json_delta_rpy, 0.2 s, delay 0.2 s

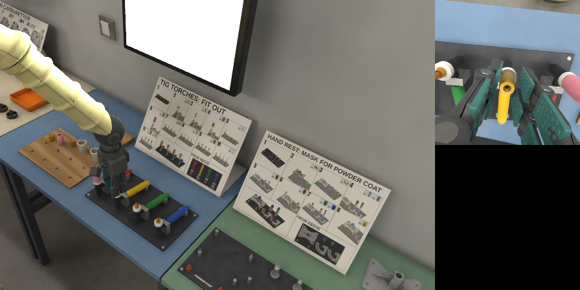R 564 -338 117, 1 0 -100, 20 98 0, 24. Base. Camera 21 -1010 1026, 66 39 -64, 57 -81 10

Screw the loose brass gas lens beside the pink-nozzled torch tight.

{"arm": {"rotation": {"roll": 0.0, "pitch": 0.0, "yaw": 12.2}}}
